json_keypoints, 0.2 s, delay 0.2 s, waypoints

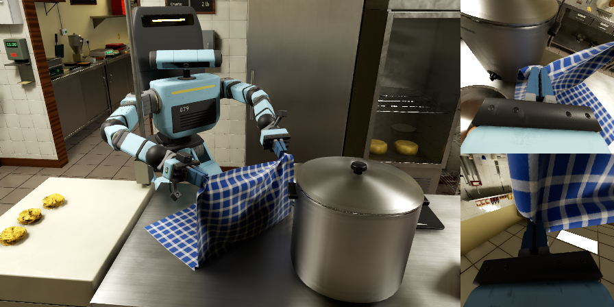R 946 -523 317, 97 23 -11, -25 94 -22, 2. L 914 -161 285, 86 -42 -30, -44 -90 0, 3. Camera 1634 -985 757, -71 58 -40, 64 77 0
{"right": {"points": [829.9, -550.5, 330.3, 948.8, -533.9, 319.0, 943.2, -512.7, 314.2]}, "left": {"points": [811.2, -110.4, 321.3, 908.8, -171.1, 285.1, 918.8, -150.8, 285.1]}}

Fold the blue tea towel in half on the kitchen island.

{"right": {"points": [832.6, -549.6, 301.6, 951.3, -532.5, 290.7, 946.5, -513.5, 286.5]}, "left": {"points": [813.7, -110.0, 290.3, 911.3, -171.4, 255.1, 922.0, -149.8, 255.1]}}
